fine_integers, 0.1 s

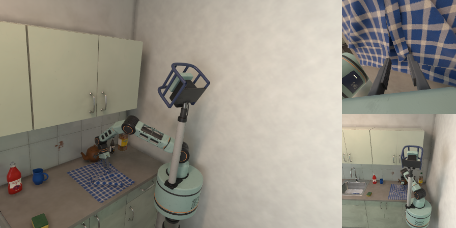R 561 226 961, -38 0 -93, 93 1 -38, 34. Camera -643 1193 1982, 53 -79 -31, -79 -59 14
56099,22649,96108,-20026,-20157,3907,3438

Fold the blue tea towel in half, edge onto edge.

56312,22617,95261,-19678,-20677,3960,3138
